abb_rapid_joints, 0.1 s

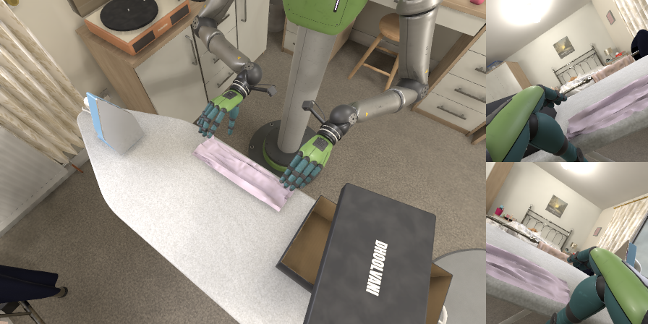R joints 26 31 -62 113 -41 -70 89, 554 -91 919, 70 4 -71, 71 -17 68, 96, tips 15 -12 123, 21 106 124, 4 106 125, -13 106 122, -28 104 102. L joints 5 28 -23 113 -9 -33 45, 577 167 923, 63 -20 -75, -76 4 -65, 96, tips 15 12 123, 21 -104 125, 4 -106 125, -13 -107 122, -28 -104 102. Camera 900 217 1588, -39 -25 -89, -51 86 -2
T_ROB_R: MoveAbsJ [25.5,30.7,-62.3,112.8,-41.1,-70.5,88.5], vmax, fine, tool0;
T_ROB_R: g_MoveTo 96.0;
T_ROB_R: Set_thumb [15.3,-12.3,123.0];
T_ROB_R: Set_index [21.1,105.5,124.3];
T_ROB_R: Set_middle [3.9,106.1,125.2];
T_ROB_R: Set_ring [-12.8,106.5,122.0];
T_ROB_R: Set_little [-28.2,104.4,102.2];
T_ROB_L: MoveAbsJ [4.9,28.2,-22.6,113.5,-9.0,-33.2,45.0], vmax, fine, tool0;
T_ROB_L: g_MoveTo 96.0;
T_ROB_L: Set_thumb [15.0,12.2,122.6];
T_ROB_L: Set_index [20.9,-104.0,124.8];
T_ROB_L: Set_middle [3.8,-106.2,125.3];
T_ROB_L: Set_ring [-12.7,-107.1,121.8];
T_ROB_L: Set_little [-28.3,-104.0,102.5];

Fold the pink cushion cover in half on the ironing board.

T_ROB_R: MoveAbsJ [24.8,29.8,-63.6,109.4,-44.7,-69.9,92.4], vmax, fine, tool0;
T_ROB_R: Set_thumb [15.4,-12.4,123.3];
T_ROB_R: Set_index [21.1,105.7,124.4];
T_ROB_R: Set_middle [3.9,106.3,125.2];
T_ROB_R: Set_ring [-12.8,106.6,122.0];
T_ROB_R: Set_little [-28.3,103.7,102.5];
T_ROB_L: MoveAbsJ [0.6,20.4,-18.4,110.8,-18.6,-27.3,47.2], vmax, fine, tool0;
T_ROB_L: Set_thumb [15.0,11.7,123.5];
T_ROB_L: Set_index [20.9,-106.0,124.6];
T_ROB_L: Set_middle [3.8,-105.9,125.2];
T_ROB_L: Set_ring [-12.7,-107.3,121.8];
T_ROB_L: Set_little [-27.9,-103.8,102.6];
